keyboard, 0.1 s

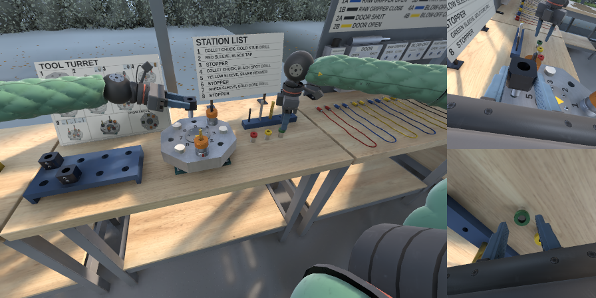R 234 389 602, 0 100 0, -21 0 -98, 44. L -134 297 593, 91 34 26, 27 1 -96, 42. Base. Camera 456, 0 66 76, 100 0 0

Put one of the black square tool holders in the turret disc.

R> w1 L> d1 f5 w1 l1 x10
